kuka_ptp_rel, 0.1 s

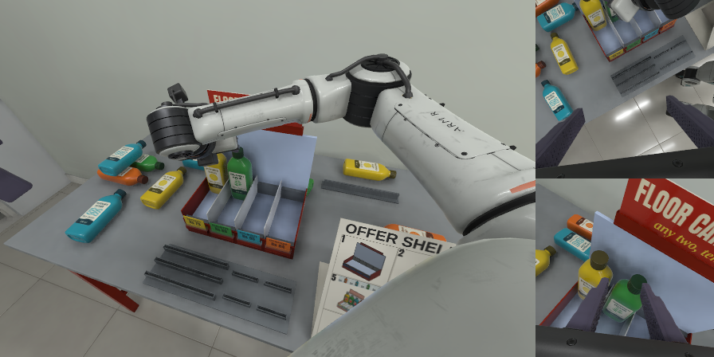R joints 96 22 -98 98 48 -100 95, 600 -171 264, 62 -44 -65, -43 -88 18, 50. L joints 113 37 -76 88 112 -102 -9, 469 140 438, 10 -24 -97, -92 -38 0, 128. Torso joints 397. Base. Head -30 43. Camera 142 -41 591, 63 -37 -68, -50 -87 0

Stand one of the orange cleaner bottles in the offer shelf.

R: PTP_REL {A1 0.54, A2 1.85, A3 0.87, A4 1.22, A5 2.98, A6 0.10, A7 -3.41}
L: PTP_REL {A1 0.03, A2 -0.04, A3 0.00, A4 -0.11, A5 0.01, A6 -0.04, A7 -0.06}
